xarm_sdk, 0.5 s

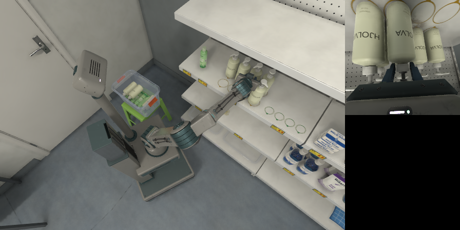R 698 -10 1051, 74 43 -51, -50 87 0, 39. Base. Camera 83 -446 1890, 13 45 -88, 90 -43 -9
arm.set_servo_cartesian([698.3, -10.3, 1050.6, 179.5, 59.0, -150.7])
arm.set_gripper_position(300)
base.move(0.0, 0.0, 0.0)

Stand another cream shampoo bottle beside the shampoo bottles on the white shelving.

arm.set_servo_cartesian([695.8, -12.5, 1054.4, 178.5, 75.3, -157.7])
arm.set_gripper_position(355)
base.move(-0.1, -0.1, 0.0)
